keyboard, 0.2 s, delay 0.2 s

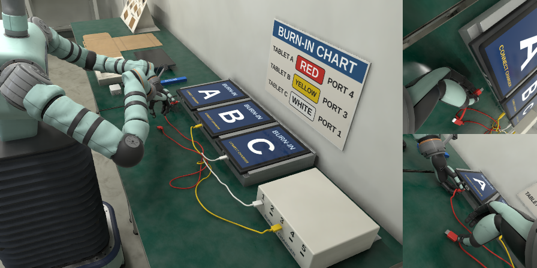R -159 647 1055, -6 100 6, 78 1 63, 27, tips 13 20 105, 18 59 105, 3 59 105. L -113 676 1191, 63 -2 -77, -11 -99 -7, 2, tips 14 -32 104, 18 -46 105, 4 -45 105. Base. Camera 720, 0 58 82, 100 0 0

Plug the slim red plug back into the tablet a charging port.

L> d3 w2 i2 j1 x2
